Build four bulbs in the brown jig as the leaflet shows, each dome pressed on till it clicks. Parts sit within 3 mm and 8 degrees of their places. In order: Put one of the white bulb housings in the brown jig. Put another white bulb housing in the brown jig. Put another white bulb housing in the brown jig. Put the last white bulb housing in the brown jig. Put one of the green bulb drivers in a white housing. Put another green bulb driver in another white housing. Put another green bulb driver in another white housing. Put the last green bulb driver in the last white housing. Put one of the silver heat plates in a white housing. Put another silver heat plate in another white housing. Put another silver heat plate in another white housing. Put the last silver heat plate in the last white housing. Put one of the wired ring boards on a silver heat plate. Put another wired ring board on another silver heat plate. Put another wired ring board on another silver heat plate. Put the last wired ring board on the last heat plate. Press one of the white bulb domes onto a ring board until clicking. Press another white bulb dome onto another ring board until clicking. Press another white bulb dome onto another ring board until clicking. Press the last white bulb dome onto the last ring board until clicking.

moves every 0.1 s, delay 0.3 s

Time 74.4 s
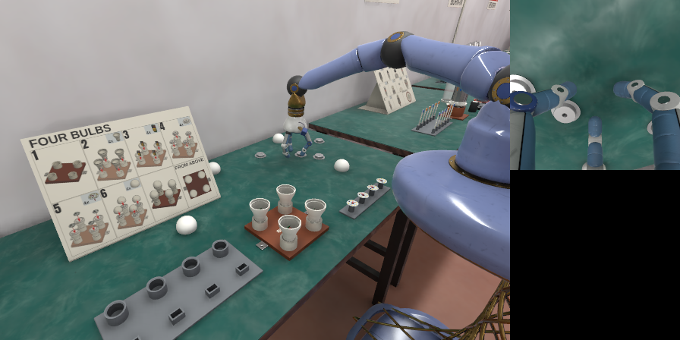C528 R537614497498600500405498532050t500467647i529517647m472517646e602519459

R518500525
R516500522
R511499515
R505499508
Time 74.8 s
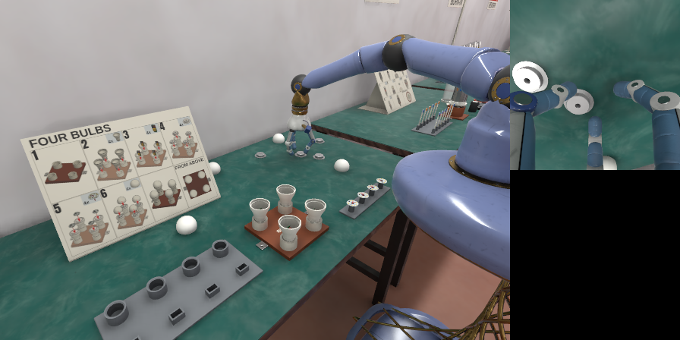C528 R543614506498600499405498532050t500467647i529517647m472517646e605522460

R502500502
hold
hold
R499505500
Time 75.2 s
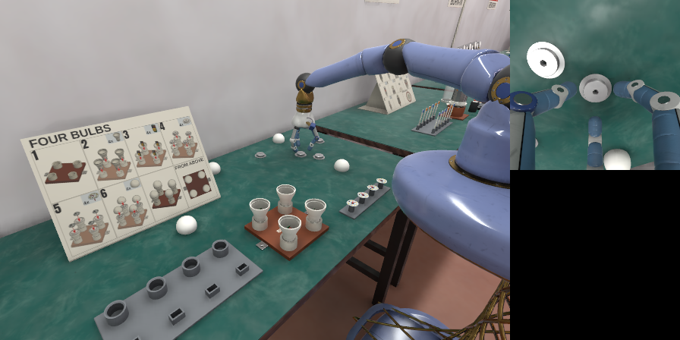C528 R546614510498600499405498532050t500467647i529517647m472517646e606524461

R498511499
R499513499e493504499
R500511500e494501498
hold
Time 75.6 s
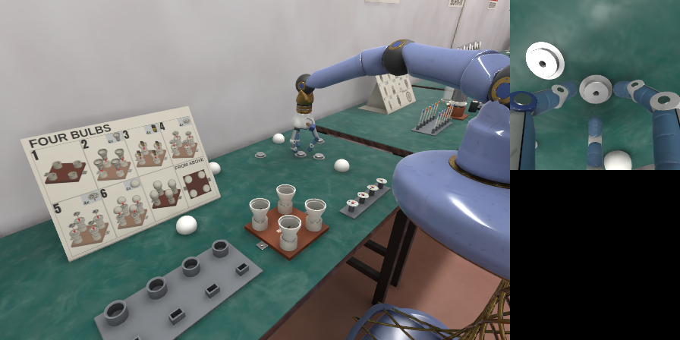C528 R546616510498600499405498532050t500467647i529517647m472517646e605525461

R500501500
hold
hold
hold
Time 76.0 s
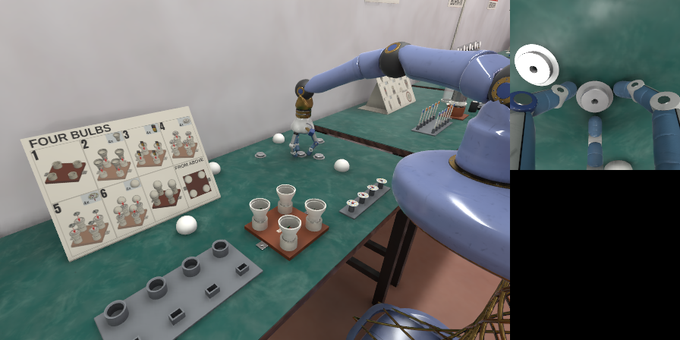C528 R546619510498600500405498532050t500467647i529517647m472517646e603526460

Rt500503500i497498500m502499500
Rt500508500i492495500m507496500
Rt500512500i489494500m510494500
Rt500505500i496497500m505497500
Rt500504499i495497498m504497499
Rt500503499i495497498m504497499
R500499499t500504499m505497498
R498495492
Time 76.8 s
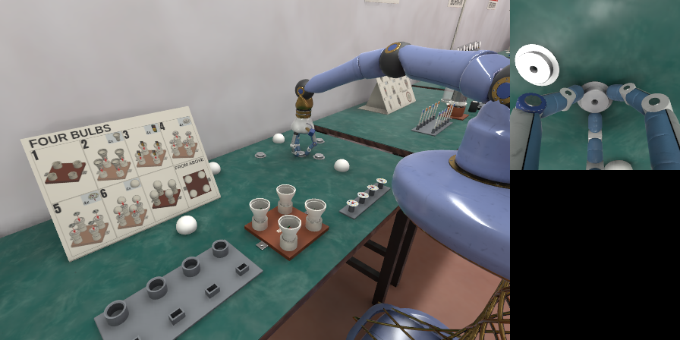C528 R546619510498600500405498532033t500476647i521512647m479513647e603526460

R495489482m505498498
R492487468
R489486457
R487486450
